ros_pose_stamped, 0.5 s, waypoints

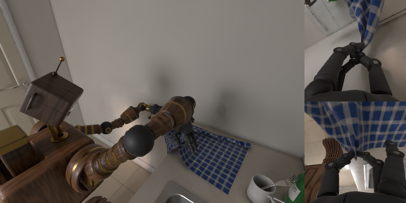R 435 -493 1004, -14 1 -99, -7 -100 0, 0, tips 0 -10 144, 23 78 145, 0 8 144, -23 89 140. L 740 -222 952, 13 -99 0, 50 7 -86, 0, tips 0 -2 141, 23 13 140, 0 -14 150, -23 12 140. Camera -137 -731 1569, 72 53 -45, 59 -81 -2
right_pose: {position: {x: 0.4350, y: -0.4933, z: 1.0038}, orientation: {x: -0.997, y: 0.036, z: 0.069, w: 0.003}}
right_gripper: {position: 0.0005}
right_thumb: {thumb_x: 0.0000, thumb_y: -0.0098, thumb_z: 0.1436}
right_index: {index_x: 0.0230, index_y: 0.0780, index_z: 0.1455}
right_middle: {middle_x: 0.0000, middle_y: 0.0084, middle_z: 0.1438}
right_ring: {ring_x: -0.0230, ring_y: 0.0886, ring_z: 0.1404}
left_pose: {position: {x: 0.7395, y: -0.2223, z: 0.9519}, orientation: {x: 0.139, y: 0.693, z: -0.669, w: 0.231}}
left_gripper: {position: 0.0000}
left_thumb: {thumb_x: 0.0000, thumb_y: -0.0018, thumb_z: 0.1411}
left_index: {index_x: 0.0230, index_y: 0.0127, index_z: 0.1399}
left_middle: {middle_x: 0.0000, middle_y: -0.0135, middle_z: 0.1497}
left_ring: {ring_x: -0.0230, ring_y: 0.0123, ring_z: 0.1399}

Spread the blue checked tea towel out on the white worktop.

right_pose: {position: {x: 0.4016, y: -0.4960, z: 0.9804}, orientation: {x: -0.991, y: 0.040, z: 0.129, w: -0.025}}
right_gripper: {position: 0.0000}
right_thumb: {thumb_x: 0.0000, thumb_y: -0.0037, thumb_z: 0.1411}
right_index: {index_x: 0.0230, index_y: 0.0779, index_z: 0.1455}
right_middle: {middle_x: 0.0000, middle_y: 0.0004, middle_z: 0.1407}
right_ring: {ring_x: -0.0230, ring_y: 0.0881, ring_z: 0.1403}
left_pose: {position: {x: 0.7395, y: -0.2221, z: 0.9520}, orientation: {x: 0.139, y: 0.692, z: -0.669, w: 0.230}}
left_thumb: {thumb_x: 0.0000, thumb_y: -0.0177, thumb_z: 0.1298}
left_index: {index_x: 0.0230, index_y: 0.0128, index_z: 0.1399}
left_middle: {middle_x: 0.0000, middle_y: 0.0107, middle_z: 0.1392}
left_ring: {ring_x: -0.0230, ring_y: 0.0126, ring_z: 0.1397}
